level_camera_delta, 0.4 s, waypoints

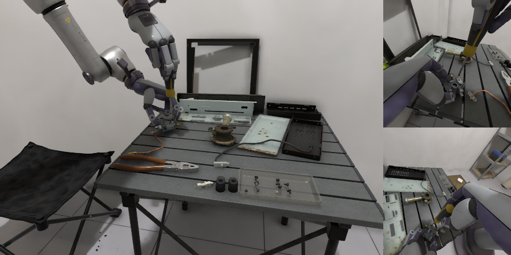R -64 141 667, 13 98 17, 51 8 -86, 14, tips 13 36 137, 24 69 138, 6 63 137, -11 28 71. L -82 296 710, 19 78 -60, -95 -1 -31, 30, tips 18 -29 136, 24 -73 137, 5 -78 137, -11 -28 70. Camera 320, 0 40 91, 100 1 0

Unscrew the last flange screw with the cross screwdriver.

R499496501500500500486t504517495i499484494m500498499r500500500 L499505498500500500485t495482495i501504499m499515494r500500500
